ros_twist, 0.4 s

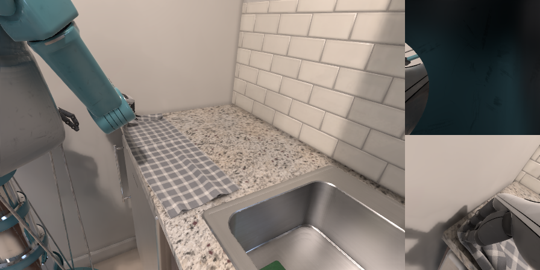R 518 -28 942, 19 29 -94, 90 -43 5, 0, tips 15 38 126, 22 54 126, 1 50 126. L 251 45 963, 14 -11 -98, -76 63 -18, 96, tips 15 12 123, 21 -106 124, 4 -106 125. Camera -243 -619 1324, 85 25 -46, 30 -95 5

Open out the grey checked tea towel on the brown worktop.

right_twist: {linear: {x: 0.003, y: 0.018, z: -0.020}, angular: {x: 0.06, y: -0.04, z: 0.02}}
right_gripper: {position: 0.000}
right_thumb: {thumb_x: 0.000, thumb_y: 0.000, thumb_z: 0.000}
right_index: {index_x: 0.000, index_y: 0.000, index_z: 0.000}
right_middle: {middle_x: 0.000, middle_y: 0.000, middle_z: 0.000}
left_twist: {linear: {x: 0.000, y: 0.000, z: 0.000}, angular: {x: 0.00, y: 0.00, z: 0.00}}
left_gripper: {position: 0.096}
left_thumb: {thumb_x: 0.000, thumb_y: 0.000, thumb_z: 0.000}
left_index: {index_x: 0.000, index_y: 0.000, index_z: 0.000}
left_middle: {middle_x: 0.000, middle_y: 0.000, middle_z: 0.000}
